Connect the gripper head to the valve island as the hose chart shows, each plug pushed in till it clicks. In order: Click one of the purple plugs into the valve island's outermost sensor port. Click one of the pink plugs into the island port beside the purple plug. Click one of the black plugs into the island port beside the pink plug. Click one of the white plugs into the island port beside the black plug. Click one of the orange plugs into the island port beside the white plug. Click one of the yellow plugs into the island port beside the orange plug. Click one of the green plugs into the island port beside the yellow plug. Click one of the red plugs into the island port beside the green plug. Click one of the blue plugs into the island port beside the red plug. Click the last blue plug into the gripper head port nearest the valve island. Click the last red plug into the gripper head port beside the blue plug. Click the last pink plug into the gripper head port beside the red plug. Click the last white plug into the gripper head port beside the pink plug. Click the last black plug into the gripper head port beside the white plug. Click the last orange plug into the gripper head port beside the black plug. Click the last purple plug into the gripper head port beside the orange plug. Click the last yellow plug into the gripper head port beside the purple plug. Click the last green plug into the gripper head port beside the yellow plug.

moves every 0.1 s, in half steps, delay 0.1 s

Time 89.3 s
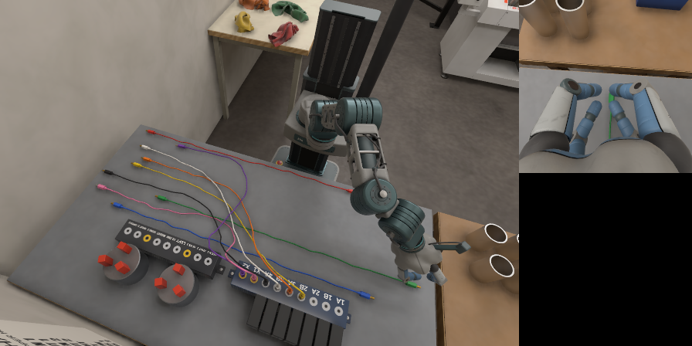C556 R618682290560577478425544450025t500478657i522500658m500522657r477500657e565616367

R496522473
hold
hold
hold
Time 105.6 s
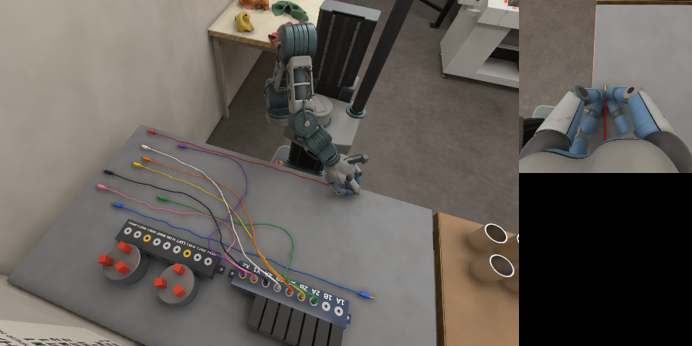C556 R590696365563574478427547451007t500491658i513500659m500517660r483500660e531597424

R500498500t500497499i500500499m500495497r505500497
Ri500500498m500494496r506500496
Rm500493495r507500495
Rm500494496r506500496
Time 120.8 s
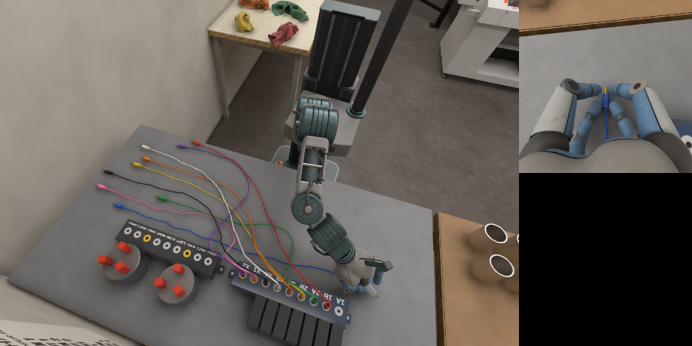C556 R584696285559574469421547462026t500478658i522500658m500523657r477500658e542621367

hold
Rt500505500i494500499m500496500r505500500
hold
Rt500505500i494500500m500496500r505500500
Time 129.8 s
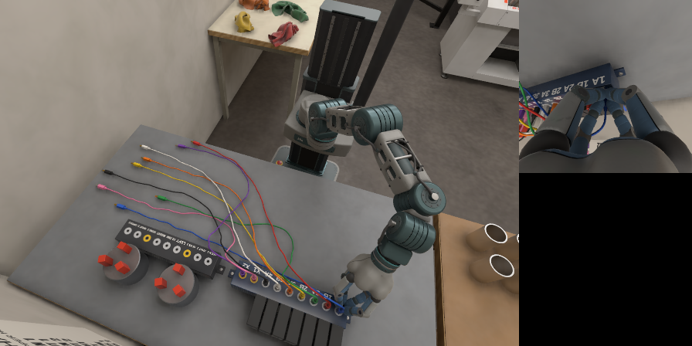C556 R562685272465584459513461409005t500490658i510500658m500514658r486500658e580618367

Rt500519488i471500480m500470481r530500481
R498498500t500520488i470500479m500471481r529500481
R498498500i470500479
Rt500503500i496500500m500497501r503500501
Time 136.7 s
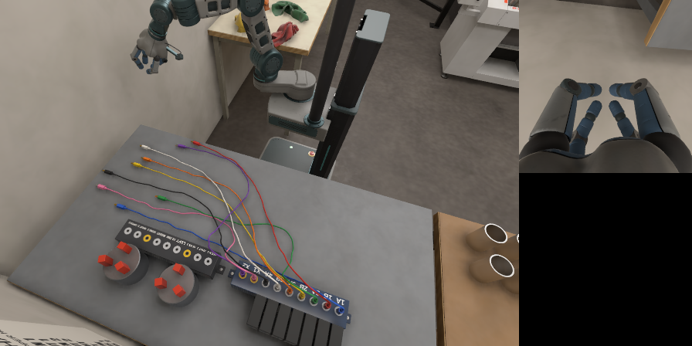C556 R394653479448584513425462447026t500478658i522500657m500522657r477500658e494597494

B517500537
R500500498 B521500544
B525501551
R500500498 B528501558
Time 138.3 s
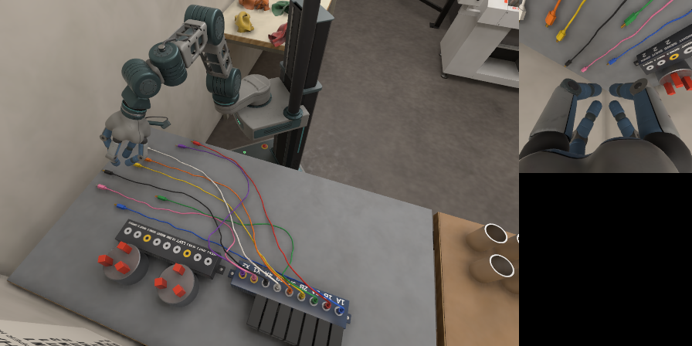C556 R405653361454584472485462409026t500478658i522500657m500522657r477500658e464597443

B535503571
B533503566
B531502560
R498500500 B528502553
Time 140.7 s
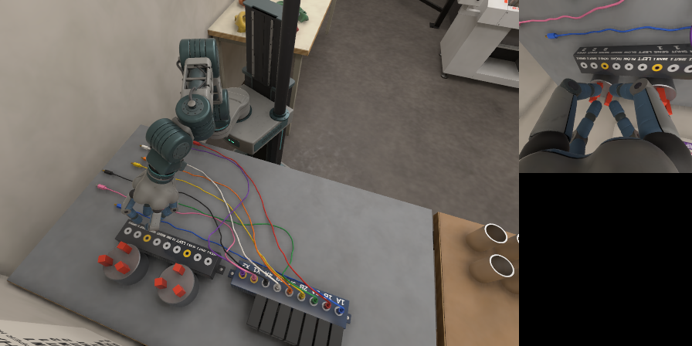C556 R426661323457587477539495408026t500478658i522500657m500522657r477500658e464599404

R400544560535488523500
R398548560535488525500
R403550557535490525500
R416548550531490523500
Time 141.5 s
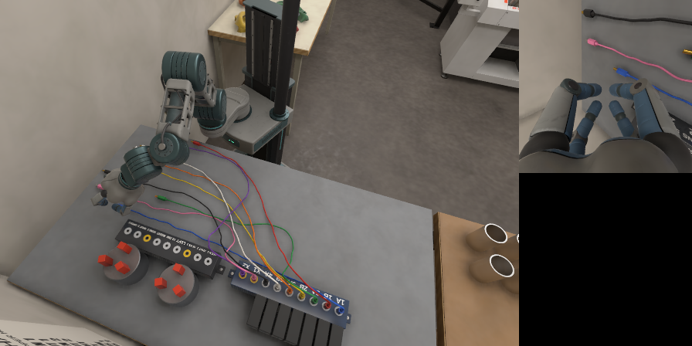C556 R391679344434575505546545424026t500478658i522500657m500522657r477500658e455604396

hold
R500500500500500500500
R500500500
hold
R495508505
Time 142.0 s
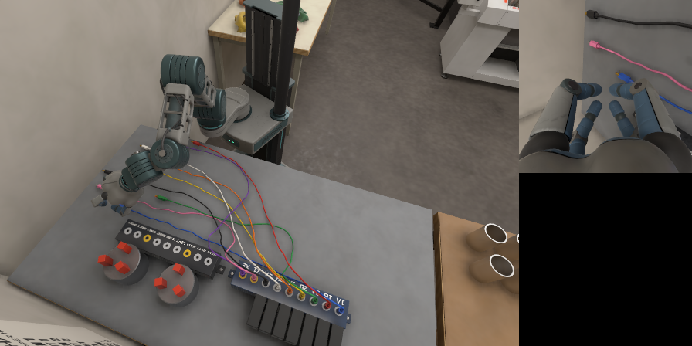C556 R390681345433574506546547425026t500478658i522500657m500522657r477500658e455604396

R488520512
R485532518
R486538516502498500500
R490542511
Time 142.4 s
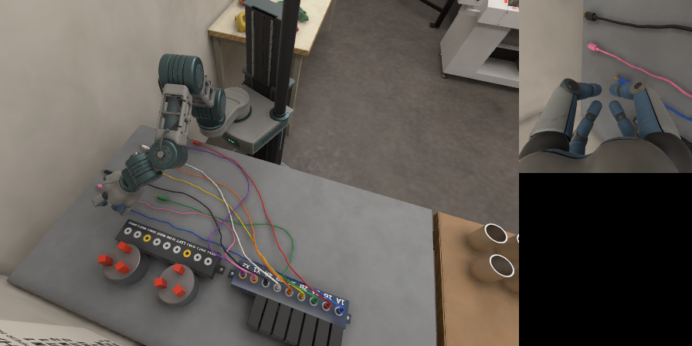C556 R387686348433574506546547425026t500478658i522500657m500522657r477500658e453604396

R495544507500500500500
R497538504t500505500i495500500m500495500r505500500
R500530502
R500518500t500506500i495500500m500495500r505500500
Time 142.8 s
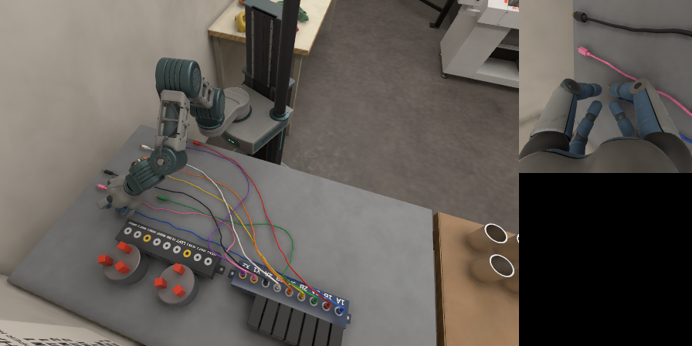C556 R386694349433574506546548425021t500480658i520500657m500520658r479500658e452606394

R500506500t500506500i495500500m500495500r505500500
R503498507500496500500t500506500i495500500m500495500r505500500
R505496519500492500500t500506500i495500500m500494500r505500500
R508496529500488500500t500506500i494500500m500493500r505500500
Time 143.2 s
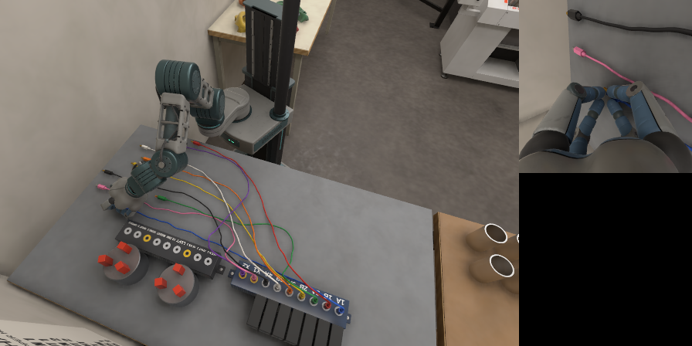C556 R387696350433574505547548426010t500488658i516500658m500517659r485500658e452605396

R512496532500488500500t500506500i498500499m500492499r505500500
R512500532500488500500t500505499m500494498r506500499
R510504530500488500500m500497498r507500499
R507504523500490498500t500488499i503500498m500507498r492500499
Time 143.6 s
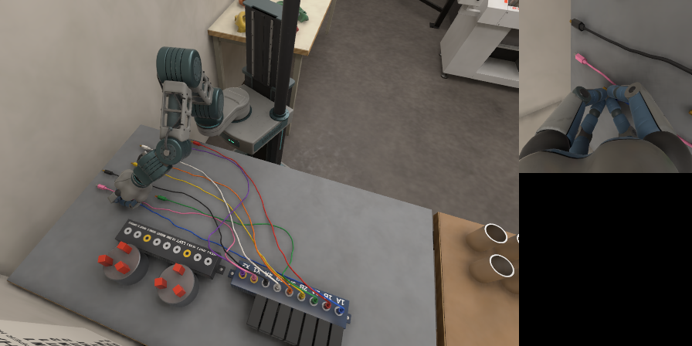C556 R389695356433574499554548430003t500491659i517500659m500513659r488500659e452601404

R503502510t500486499i506500498m500511497r490500498
R500486502502498500500i507500498m500512497
R500462500502498500500
R502448500510492497500i501500500m500502500
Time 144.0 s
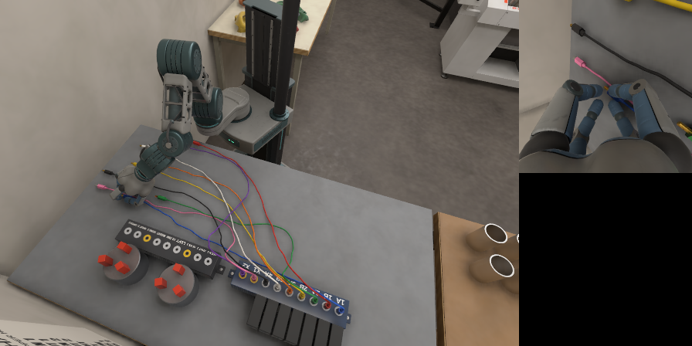C556 R389694358433574496557548433026t500478658i523500657m500524656r479500657e453599408

R502452500527480496500m500498502r499500500
R500464498543466494500i499500501
R500470498558454492500m500498501
R502478498564448491500
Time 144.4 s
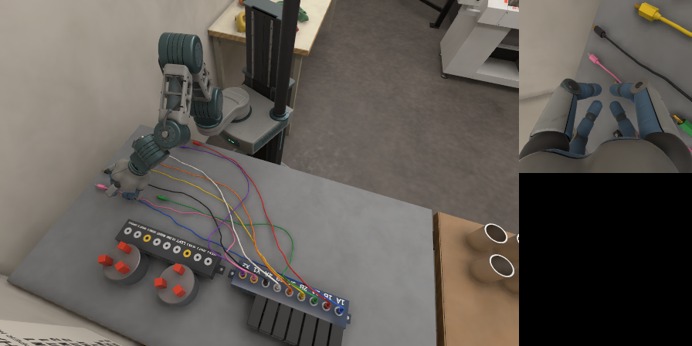C556 R390684358436577502569558457027t500477658i523500657m500523658r478500657e453598409

R502488498568446492500
R502498498568446492500
R502506498566446491500
R502510498557454494500
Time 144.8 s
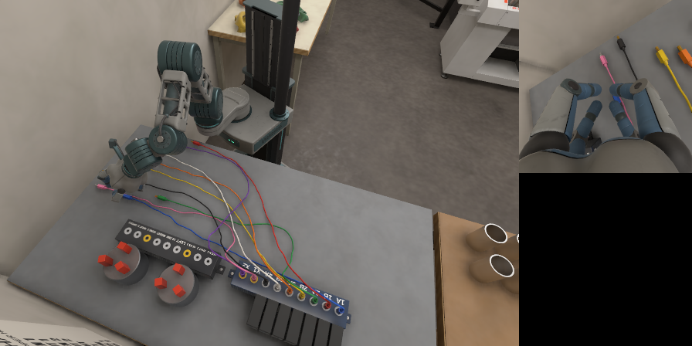C556 R390682358438577515579560516026t500477658i523500658m500523658r478500657e453602401

R502514498545464496500
R500514498529476496500
R500506500512488498500
hold
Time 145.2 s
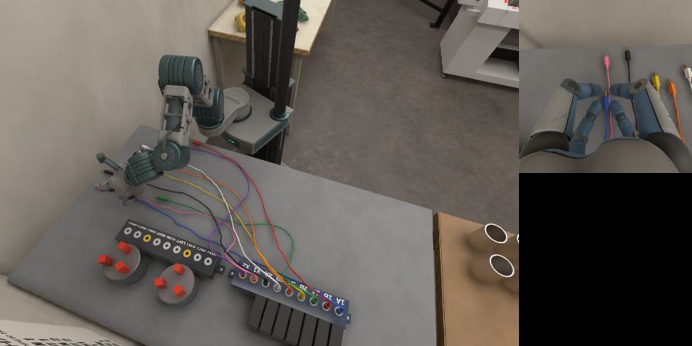C556 R391685358437574522573547550026t500477658i523500658m500523658r478500657e454605396

hold
hold
R498518500500502500500
R496534499
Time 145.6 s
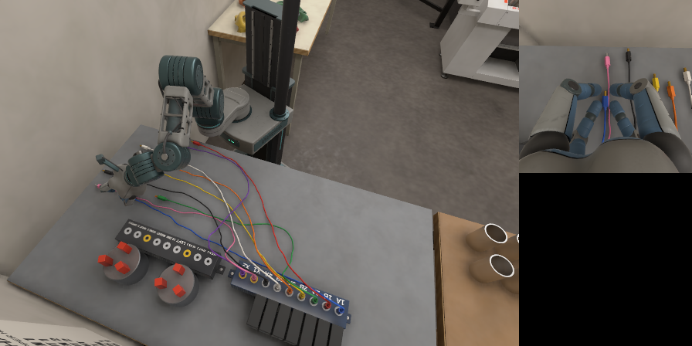C556 R391685358437574522573547550026t500477658i523500658m500523658r478500657e454605395

R496544499500502500500
R498542500
R500536502
R500524500
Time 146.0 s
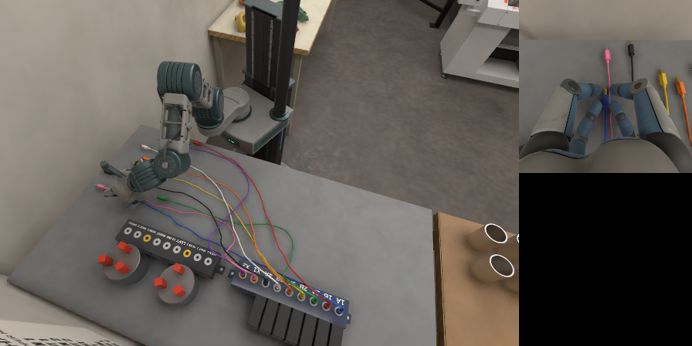C556 R390694358437574523573547549026t500477658i523500658m500523658r478500657e453608392

R500512500
R500504500
hold
Rt500506499i495500500m500495500r505500500
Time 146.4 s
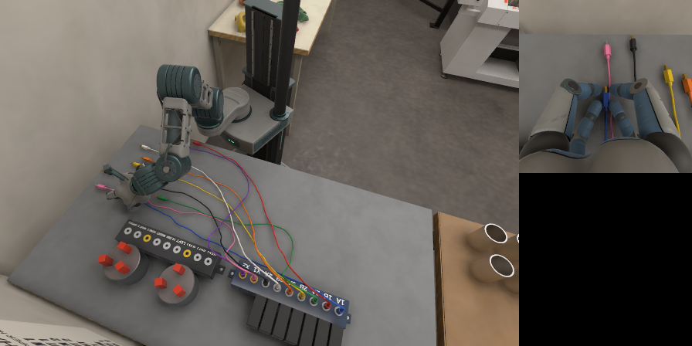C556 R390696358437574522573547549026t500477658i523500658m500523658r478500657e452608392

hold
Rt500506500i495500500m500495500r505500500
Rt500504500i495500500m500494500r505500500
Rt500505500i495500500m500494499r506500499
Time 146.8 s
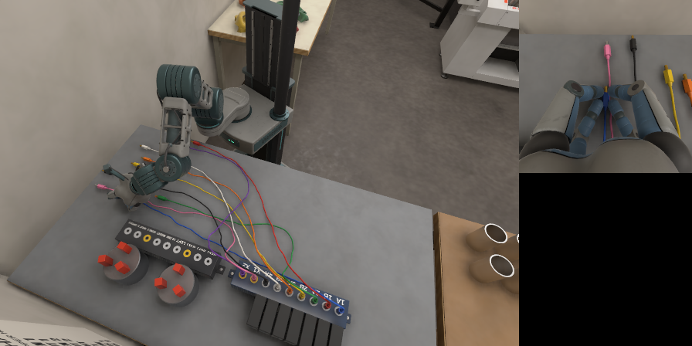C556 R390696358437574522573547549016t500484657i518500658m500519658r481500658e452608392

Rt500505500i495500500m500493499r507500499
Rt500505500i495500500m500492499r508500499
Rt500505500i495500500m500491499r508500499
Rt500505500i494500500m500490498r510500498
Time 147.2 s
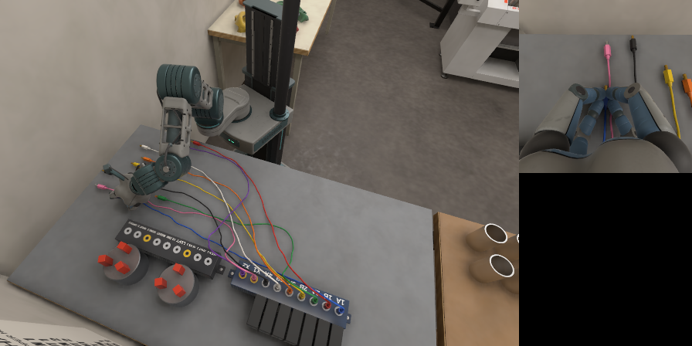C556 R390696358437574522573547549009t500489658i513500658m500518660r483500660e452608392

Rt500505499i493500499m500488497r511500497
Rt500504498i494500497m500489495r510500495
R498500500t500506497i491500496m500486494r513500494
Ri491500495m500486493
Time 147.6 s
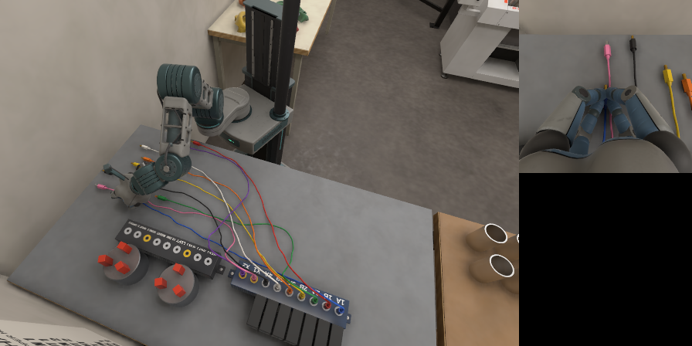C556 R391696358437574522573547549007t500491659i511500659m500517661r483500661e452608392

Rt500503498i494500497m500489495r511500496
R500500500t500499499i499500498m500495497r506500497
Rt500496499i502500498m500498497r503500497
hold
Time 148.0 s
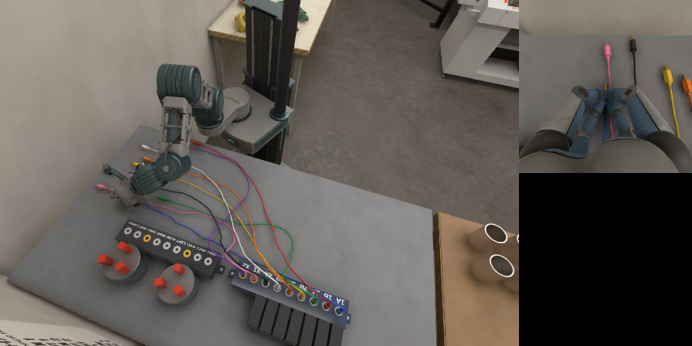C556 R390695358437574522573547549006t500490658i512500659m500515660r485500660e452608392

Rm500496497r504500497
Rm500495497r505500497
R500494502r506500497
R500488502i499500500m500494497
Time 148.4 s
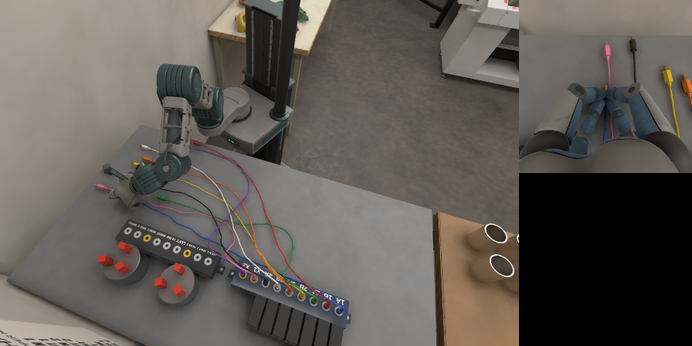C556 R390695358437574522573547549009t500487657i513500657m500515659r485500659e452608392

R500478500t500501500m500493497r507500497
R502470498m500493496
R502464498m500492496r508500496
R502466500
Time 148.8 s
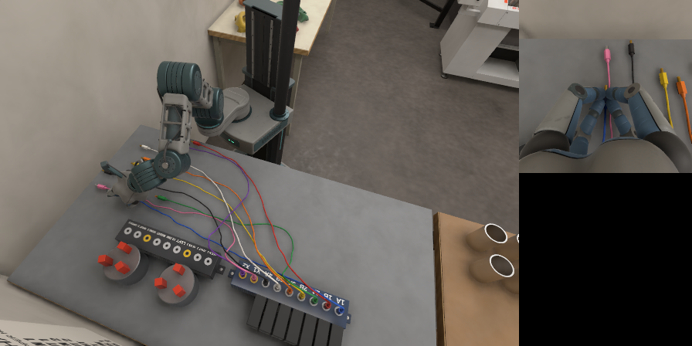C556 R391690358437574522573547549008t500488658i513500658m500515658r485500659e453606394

R502478500m500491496r509500496
Rm500490496
Rm500490495r510500495
Rm500489495r511500495
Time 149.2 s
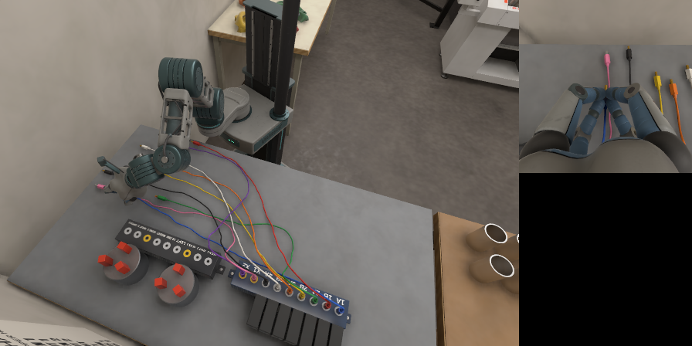C556 R391686358437574522573547549008t500488658i513500658m500515659r485500659e454605395

hold
R507490493496502497500m500488494r512500494
R521474483489506490500
R539462471479512481500m500487494r513500494
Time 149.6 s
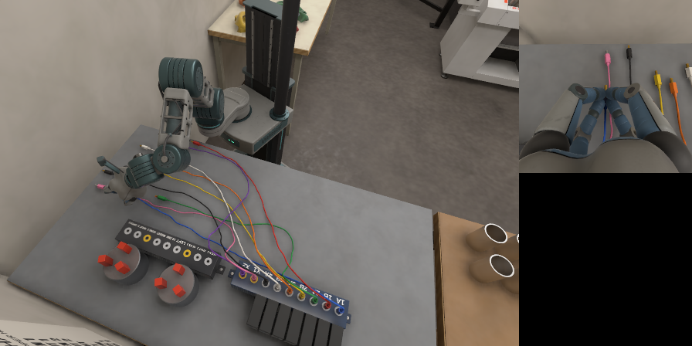C556 R393684356439577521575547546008t500488658i513500658m500515659r485500658e454605396

R552456461468520471500m500486494
R557458456459524464500m500486493r514500493
R557464454455524461500m500486493
R555470455455524461500m500485493r515500493
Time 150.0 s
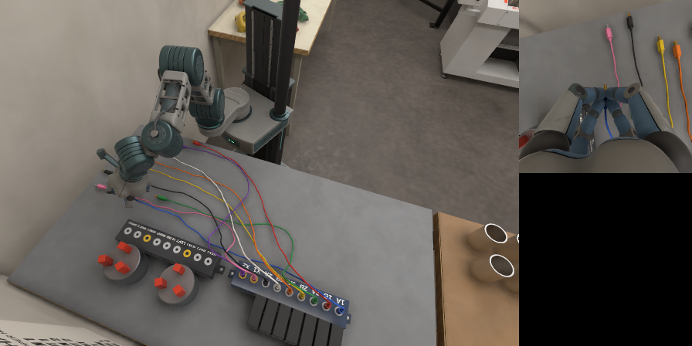C556 R405676347461592505590537522008t500488658i513500658m500515659r485500659e453600405

R555474455455526459500m500485492r515500492
R555480457455526459500m500484492r516500492
R556484460453524459500m500484491
R559490458454524457500r517500491
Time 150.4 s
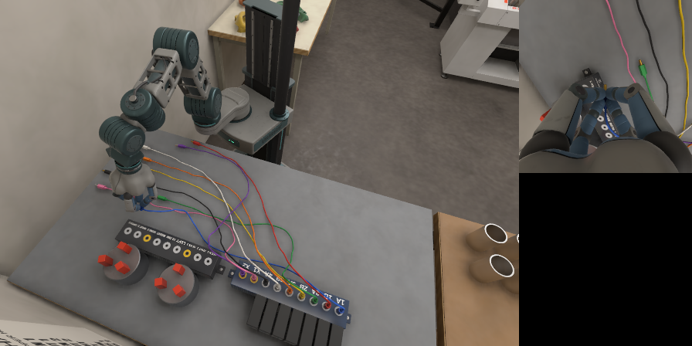C556 R417672337485597480599514496007t500488658i513500658m500514659r486500659e448596417

R561494458454524457500m500483491
R561498456454524457500m500483490r517500491
R565500457452524457500r518500490
R567504455452524457500m500482490
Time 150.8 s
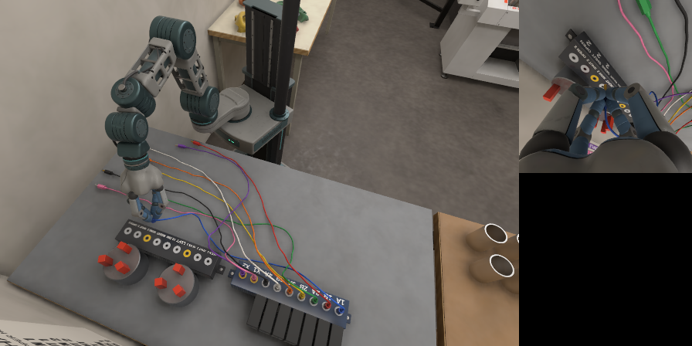C556 R431671326505586450596482479007t500488658i513500658m500514659r486500658e446594425

R570510452454524457500r518500490
R570516452457524459500m500482489
R567522455461520464500m500481489r519500490
R564526461471514476500r519500489
